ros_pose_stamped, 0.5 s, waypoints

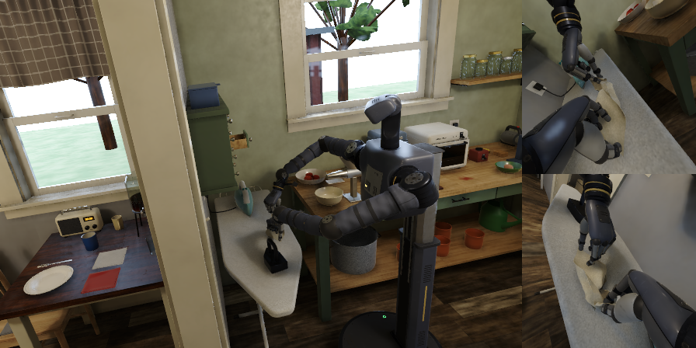R 463 -409 933, 0 0 -100, 80 61 0, 0, tips 14 41 125, 16 54 126, 7 45 63, -10 43 56, -22 42 51. L 486 -264 897, 6 -10 -99, -2 99 -10, 27, tips 15 -17 124, 15 -76 125, 6 -44 74, -10 -40 66, -21 -39 59. Camera 763 1162 1794, -14 -92 -36, -98 19 -10
right_pose: {position: {x: 0.4634, y: -0.4090, z: 0.9327}, orientation: {x: -0.444, y: -0.896, z: -0.002, w: 0.000}}
right_gripper: {position: 0.0000}
right_thumb: {thumb_x: 0.0143, thumb_y: 0.0406, thumb_z: 0.1249}
right_index: {index_x: 0.0161, index_y: 0.0543, index_z: 0.1263}
right_middle: {middle_x: 0.0066, middle_y: 0.0451, middle_z: 0.0627}
right_ring: {ring_x: -0.0101, ring_y: 0.0432, ring_z: 0.0558}
right_little: {little_x: -0.0219, little_y: 0.0420, little_z: 0.0510}
left_pose: {position: {x: 0.4862, y: -0.2642, z: 0.8973}, orientation: {x: -0.013, y: 0.998, z: -0.050, w: 0.028}}
left_gripper: {position: 0.0273}
left_thumb: {thumb_x: 0.0149, thumb_y: -0.0173, thumb_z: 0.1244}
left_index: {index_x: 0.0152, index_y: -0.0755, index_z: 0.1251}
left_middle: {middle_x: 0.0063, middle_y: -0.0437, middle_z: 0.0743}
left_ring: {ring_x: -0.0095, ring_y: -0.0405, ring_z: 0.0656}
left_little: {little_x: -0.0214, little_y: -0.0392, little_z: 0.0593}

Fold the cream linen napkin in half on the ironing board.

right_pose: {position: {x: 0.4646, y: -0.4088, z: 0.9325}, orientation: {x: -0.444, y: -0.896, z: -0.002, w: 0.001}}
right_thumb: {thumb_x: 0.0160, thumb_y: 0.0536, thumb_z: 0.1206}
right_index: {index_x: 0.0183, index_y: 0.0389, index_z: 0.1208}
right_middle: {middle_x: 0.0066, middle_y: 0.0443, middle_z: 0.0633}
right_ring: {ring_x: -0.0102, ring_y: 0.0435, ring_z: 0.0556}
right_little: {little_x: -0.0213, little_y: 0.0411, little_z: 0.0515}
left_pose: {position: {x: 0.4880, y: -0.2623, z: 0.8892}, orientation: {x: -0.015, y: 0.999, z: -0.010, w: 0.028}}
left_gripper: {position: 0.0038}
left_thumb: {thumb_x: 0.0152, thumb_y: -0.0264, thumb_z: 0.1230}
left_index: {index_x: 0.0162, index_y: -0.0665, index_z: 0.1241}
left_middle: {middle_x: 0.0063, middle_y: -0.0437, middle_z: 0.0688}
left_ring: {ring_x: -0.0105, ring_y: -0.0405, ring_z: 0.0604}
left_little: {little_x: -0.0204, little_y: -0.0402, little_z: 0.0551}
